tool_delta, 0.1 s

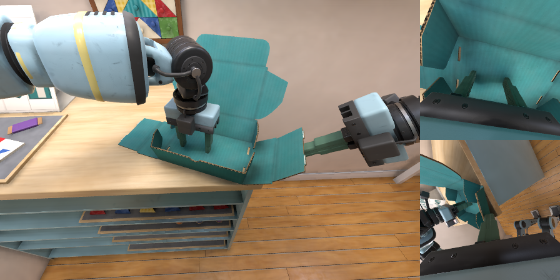R 195 248 215, -66 71 23, 67 70 -24, 0. L -38 318 293, 0 100 0, 94 0 -33, 60. Base. Head -3 46. Camera 1183, 0 72 70, 100 0 0

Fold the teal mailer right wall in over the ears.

R500469504500500500500 L501499511500499500501 B500500500
